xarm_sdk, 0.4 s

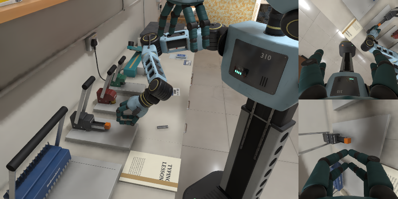R 523 -257 130, 50 -50 -71, -50 50 -70, 0, tips 19 -7 129, 19 7 129, -19 7 129, -19 -7 129. L 444 -20 514, 0 0 -100, 0 -100 0, 112, tips 19 66 131, 19 -66 131, -19 -66 131, -19 66 131. Camera 804 395 690, -45 -70 -56, -84 54 0
right.set_servo_cartesian([522.8, -256.9, 129.7, -135.2, 0.2, -135.0])
right.set_gripper_position(0)
right.move_thumb(18.6, -7.2, 129.5)
right.move_index(18.6, 7.3, 129.0)
right.move_middle(-18.6, 7.3, 129.0)
right.move_ring(-18.6, -7.3, 129.0)
left.set_servo_cartesian([444.4, -20.1, 513.6, -179.9, 0.0, 0.0])
left.set_gripper_position(850)
left.move_thumb(18.6, 66.1, 131.0)
left.move_index(18.6, -66.1, 131.0)
left.move_middle(-18.6, -66.1, 131.0)
left.move_ring(-18.6, 66.1, 131.0)

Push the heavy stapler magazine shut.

right.set_servo_cartesian([524.7, -259.1, 122.5, -135.5, 0.2, -135.0])
right.set_gripper_position(32)
right.move_thumb(18.6, -10.0, 131.3)
right.move_index(18.6, 10.6, 131.4)
right.move_middle(-18.6, 10.6, 131.4)
right.move_ring(-18.6, -10.6, 131.4)
left.set_servo_cartesian([444.9, -19.7, 513.4, -180.0, 0.0, 0.0])
